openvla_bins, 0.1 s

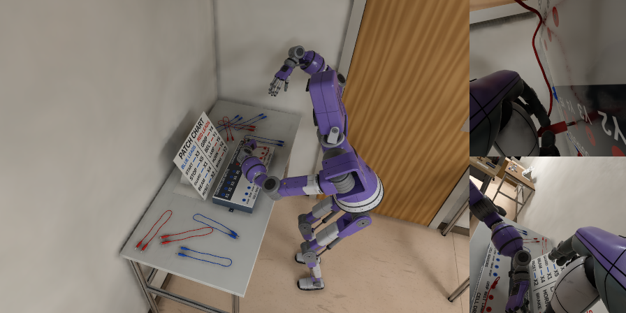R 244 -348 1841, -16 83 53, -61 34 -72, 96, tips 15 -12 123, 21 106 124, 4 106 125, -13 107 122. L 57 -74 2035, -46 -25 85, -86 37 -36, 1, tips 18 -34 107, 19 -56 108, 7 -45 64, -11 -43 57. Base. Camera 1466, -1 -71 -70

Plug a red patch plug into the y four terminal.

128 128 128 128 128 128 255 128 128 128 128 128 128 128 128 128 128 128 128 128 128 128 128 128 128 0 128 128 128 128 128 128 128 128 128 128 128 128 128 128 128
